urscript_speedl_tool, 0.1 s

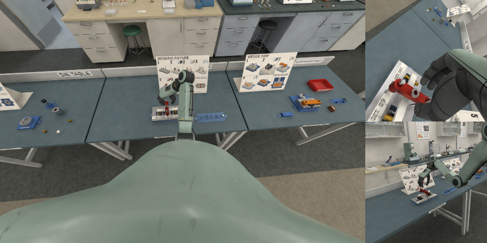R -103 679 545, 0 99 15, -100 -1 2, 40, tips 19 26 149, 31 85 150, 9 86 150, -14 50 74. Camera 834, 0 87 50, 100 0 0

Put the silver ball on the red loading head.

speedl(in_tool([-0.020, -0.200, -0.050, 0.04, 0.02, 0.65]), a=5)
rq_move(167)
set_thumb([0.000, 0.000, 0.000])
set_index([0.000, 0.000, 0.000])
set_middle([0.000, 0.000, 0.000])
set_ring([0.000, 0.000, 0.000])
